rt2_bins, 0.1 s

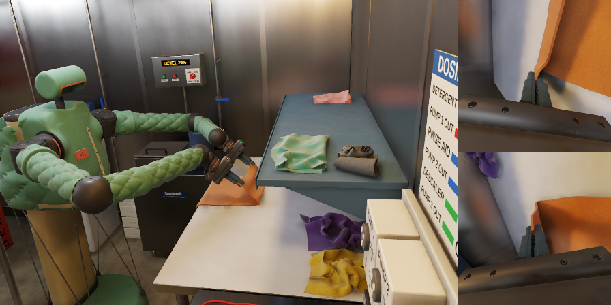R 884 9 990, 77 13 -63, -62 -11 -78, 3. L 871 248 978, 78 0 -63, -63 0 -78, 3. Base. Camera 1306 -1340 1646, -30 89 -34, 95 30 -8

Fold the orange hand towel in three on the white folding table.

0 126 128 126 127 126 128 253 126 128 126 128 127 128 253 128 128 128
